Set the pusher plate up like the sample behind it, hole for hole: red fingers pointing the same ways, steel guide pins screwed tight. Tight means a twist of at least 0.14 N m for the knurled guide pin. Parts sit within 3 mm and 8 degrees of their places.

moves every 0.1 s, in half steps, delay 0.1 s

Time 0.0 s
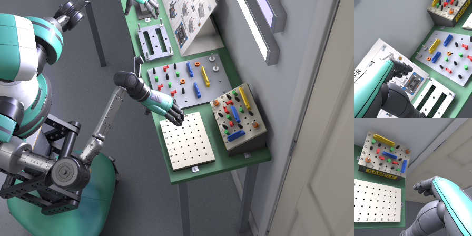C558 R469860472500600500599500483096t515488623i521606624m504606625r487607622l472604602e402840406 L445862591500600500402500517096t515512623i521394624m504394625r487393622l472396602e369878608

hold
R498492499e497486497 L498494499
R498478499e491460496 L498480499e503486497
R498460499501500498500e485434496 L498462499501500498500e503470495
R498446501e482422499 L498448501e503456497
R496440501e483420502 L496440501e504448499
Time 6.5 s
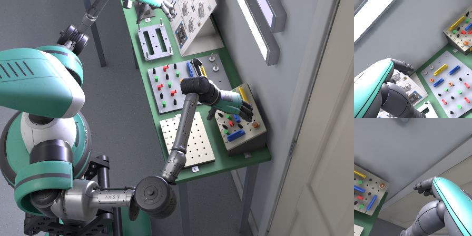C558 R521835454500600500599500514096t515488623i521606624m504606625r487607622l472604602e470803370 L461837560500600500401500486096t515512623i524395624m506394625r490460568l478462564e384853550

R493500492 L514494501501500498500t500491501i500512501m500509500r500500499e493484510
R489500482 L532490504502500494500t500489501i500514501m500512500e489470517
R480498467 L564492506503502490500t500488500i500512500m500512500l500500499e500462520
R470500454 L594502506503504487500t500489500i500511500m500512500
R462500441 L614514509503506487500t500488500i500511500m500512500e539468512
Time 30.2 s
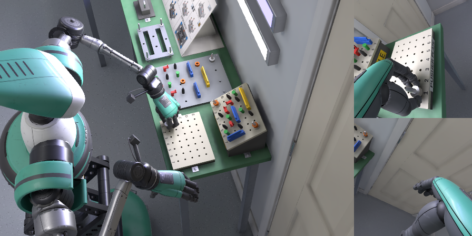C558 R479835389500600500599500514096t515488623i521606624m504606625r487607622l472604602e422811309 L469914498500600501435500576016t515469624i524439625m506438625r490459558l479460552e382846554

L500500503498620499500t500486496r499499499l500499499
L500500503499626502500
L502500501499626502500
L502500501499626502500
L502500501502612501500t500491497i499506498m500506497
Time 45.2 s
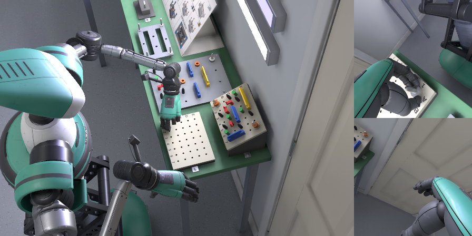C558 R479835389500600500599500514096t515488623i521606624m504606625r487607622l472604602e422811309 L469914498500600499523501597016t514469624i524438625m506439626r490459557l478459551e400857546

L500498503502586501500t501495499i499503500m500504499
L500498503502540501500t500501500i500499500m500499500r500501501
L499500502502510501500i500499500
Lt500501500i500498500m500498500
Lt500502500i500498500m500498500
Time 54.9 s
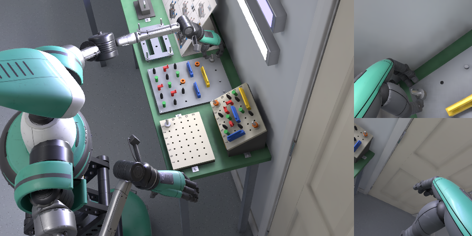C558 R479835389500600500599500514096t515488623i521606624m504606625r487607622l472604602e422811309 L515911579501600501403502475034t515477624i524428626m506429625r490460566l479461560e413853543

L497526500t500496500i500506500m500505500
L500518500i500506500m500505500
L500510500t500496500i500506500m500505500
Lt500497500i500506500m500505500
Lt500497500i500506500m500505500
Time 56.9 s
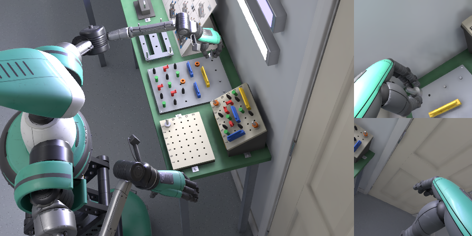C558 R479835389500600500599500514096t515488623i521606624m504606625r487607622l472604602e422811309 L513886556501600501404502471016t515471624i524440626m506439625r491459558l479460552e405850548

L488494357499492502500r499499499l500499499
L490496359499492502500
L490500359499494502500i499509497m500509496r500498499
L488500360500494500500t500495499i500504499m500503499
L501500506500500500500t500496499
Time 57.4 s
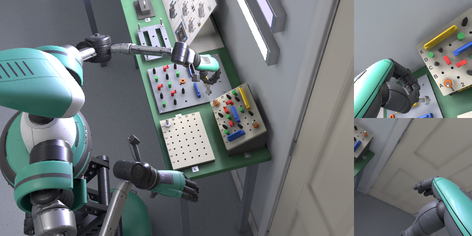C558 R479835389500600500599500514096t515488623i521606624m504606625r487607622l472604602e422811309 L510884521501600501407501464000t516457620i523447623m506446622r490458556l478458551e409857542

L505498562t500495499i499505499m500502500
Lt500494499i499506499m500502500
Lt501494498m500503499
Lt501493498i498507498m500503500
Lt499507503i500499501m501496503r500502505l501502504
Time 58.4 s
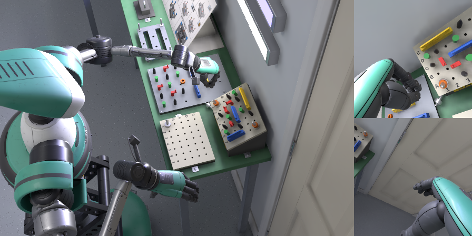C558 R479835389500600500599500514096t515488623i521606624m504606625r487607622l472604602e422811309 L510884521501600501407501464000t515460625i524449626m507449625r490460565l479461559e409857542

Lt500531503i498463503m498514469
Lt501539500i495458499m500507458
Lt501532498i492465496m501498463
Lt500522496i493478495
Lt499515496m501497493
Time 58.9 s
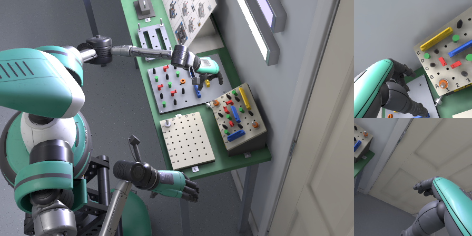C558 R479835389500600500599500514096t515488623i521606624m504606625r487607622l472604602e422811309 L510884521501600501407501464050t516498627i520405627m505460582r490460566l479461559e409857542

hold
Li499498499
Lm500499500
hold
hold
hold
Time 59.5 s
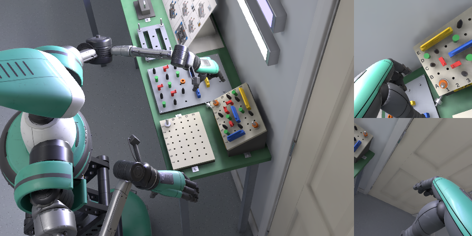C558 R479835389500600500599500514096t515488623i521606624m504606625r487607622l472604602e422811309 L510884521501600501407501464071t515513623i515397625m506456575r490460566l479461559e409857542

L500496500t500490502i500505501
L499496502501496498500t500484502i500511501
L497514500503488492500t500484501i500511500
L496540499505480486500t500489500
L496560499508472483500t500490500i500507499
L496566499509466482500t500488500i500511500
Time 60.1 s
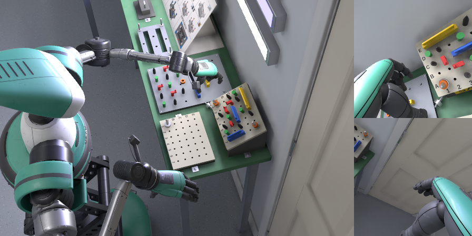C558 R479835389500600500599500514096t515488623i521606624m504606625r487607622l472604602e422811309 L509889522507600504411508455046t515495625i515410625m506456575r490460566l479461559e407859541

L497568498512464481500t500488500i500512500
L497568498515464481500t500490500i500512500
L498564496515468484500t500491500i500511500e501532466
L498558496513474487500t500500499i500503500m500500499
L500542497509484492500t501493498i501509498m500500497r500500498l500499498
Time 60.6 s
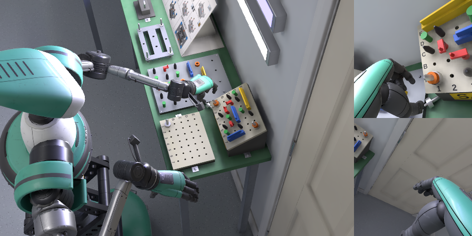C558 R479835389500600500599500514096t515488623i521606624m504606625r487607622l472604602e422811309 L509905522519596519430527434022t515479625i515428626m506456575r490460566l479461559e404868533

L498528499t500498500i499502500m500501500r500499500l500499500
L499510502501498498500t500497500i500504500m500501500r500499500
Lt501492499i501508499m500500498r500500498l500500499
Lt500499500i500501500m500499501r500501500l500500501
L500500500t499501500i499497500
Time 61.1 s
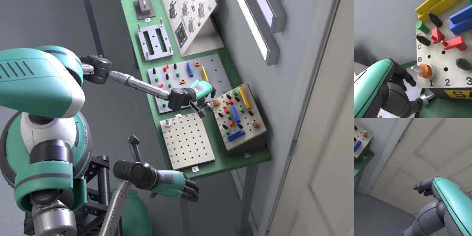C558 R479835389500600500599500514096t515488623i521606624m504606625r487607622l472604602e422811309 L509910522521595522434530431012t516473623i516436625m506457572r490459565l478460558e405871530

Lt499506501i499493501m500500502r500500502
L498504499
L497508498499502502500
L498512499
L500512500
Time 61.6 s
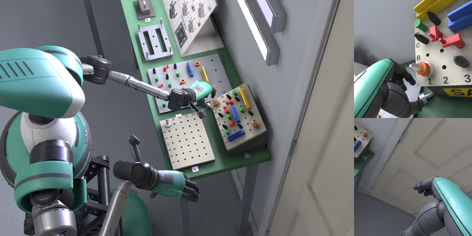C558 R479835389500600500599500514096t515488623i521606624m504606625r487607622l472604602e422811309 L509911521520596522434530431020t515478624i515429625m506456574r490460566l478460560e404871530

L500508500
hold
L500500500
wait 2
L500504500
L500510500
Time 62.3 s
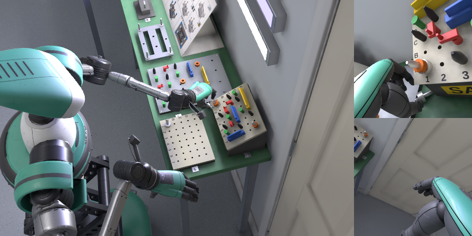C558 R479835389500600500599500514096t515488623i521606624m504606625r487607622l472604602e422811309 L509913521520596521434529431020t515478624i515429625m506456574r490460566l478460560e404871530

L498512499
L498512499
L499512502
L499512502
L500510500
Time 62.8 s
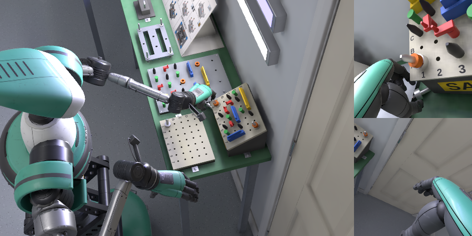C558 R479835389500600500599500514096t515488623i521606624m504606625r487607622l472604602e422811309 L509916522520596521434529431020t515478624i515429625m506456574r490460566l478460560e404872529

L500510500
L500506500
hold
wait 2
Lt501495500i500505500
hold
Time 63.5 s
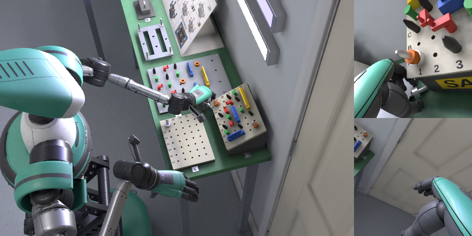C558 R479835389500600500599500514096t515488623i521606624m504606625r487607622l472604602e422811309 L509918521520596521434529431020t515478624i515429625m506456574r490460566l478460560e404872529

Lt500495500i500505500
Lt500496500i500505500
Lt500496500i500505500
Lt500496500i500505500
Lt500498499i500504499
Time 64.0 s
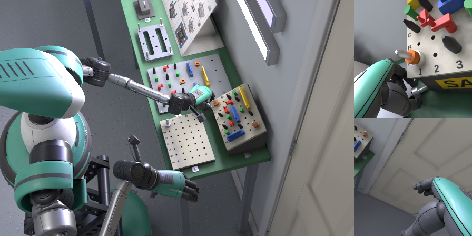C558 R479835389500600500599500514096t515488623i521606624m504606625r487607622l472604602e422811309 L509918521520596521434529431010t515472625i515436626m506457574r490460566l478460560e404872529

Lt500493498i501509497m500500498r500500498l501500498
Lt501487496i502514495m500500497r500500497
Lt501485496m500500497l501500497
L500500500t501485496i502513496m500500497r500500497
Lm500500497r500500497l500500497
L500502500m500500497r500500497
Lm500500497r500500497l500500498
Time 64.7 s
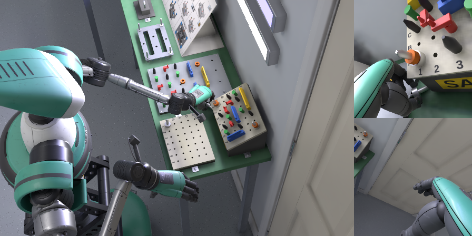C558 R479835389500600500599500514096t515488623i521606624m504606625r487607622l472604602e422811309 L509918521520596522434529431009t515471624i515438625m507456569r490460562l479460556e404872529

Lm500500497r500500497l500499498
hold
Lm500500497r500499498l500499498
hold
Lm500500497r500499498l500499498
L500498500
L499494502
L493488502m500499499r499498499
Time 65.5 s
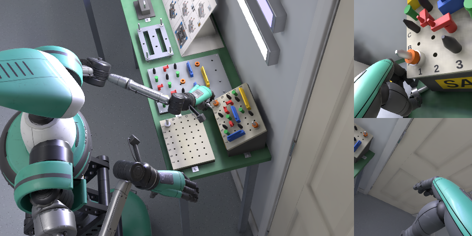C558 R479835389500600500599500514096t515488623i521606624m504606625r487607622l472604602e422811309 L509918521520596521434529431009t515470624i515438625m507456563r490459557l478458552e404872529

L484480501501500498500
L474476498500502500500
L466474495499508502500
L463474489496516502500e466478537
L461474482495524504500
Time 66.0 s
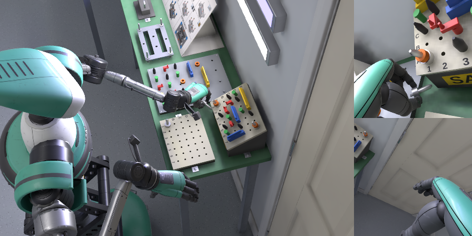C558 R479835389500600500599500514096t515488623i521606624m504606625r487607622l472604602e422811309 L504913521521596521432529433009t515470624i515438625m507455562r490457556l478458551e400871532

L464476475495530506500
L469482469495534506500
L474486462495536506500
L478488460495538506500
L482490461496538509500
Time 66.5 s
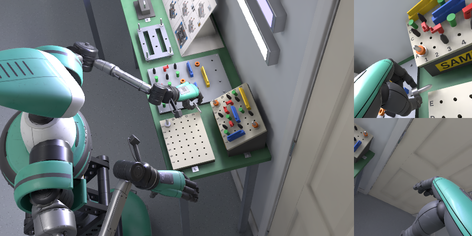C558 R479835389500600500599500514096t515488623i521606624m504606625r487607622l472604602e422811309 L496908514521597512416524452009t515470624i515438625m507455562r490457556l478458551e391864542

L485494461496540509500
L490496460496540509500
L492496458496540509500
L494494458497538508500
L497494458498538509500
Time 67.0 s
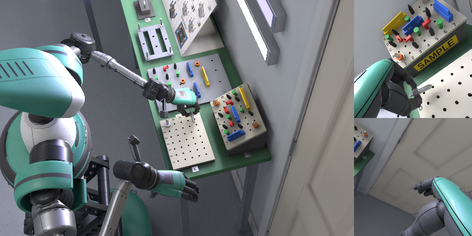C558 R479835389500600500599500514096t515488623i521606624m504606625r487607622l472604602e422811309 L492907503515599503403515483009t515470624i515438625m507455562r490457556l478458551e390858547

L498494456498540509500
L498494456498540509500
L500496454500538510500
L501498453501536508500
L502502451501534508500
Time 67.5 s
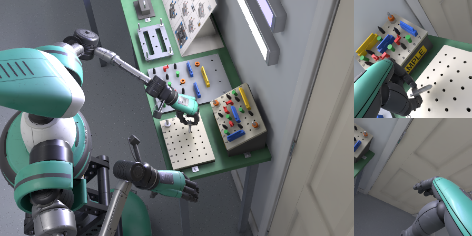C558 R479835389500600500599500514096t515488623i521606624m504606625r487607622l472604602e422811309 L491906492507600498402507517009t515470624i515438625m507455562r490457556l478458551e395855548

L502506454501532506500
L503510460501526506500
L501514468501520506500
L501512476500512503500
L499508484500508500500
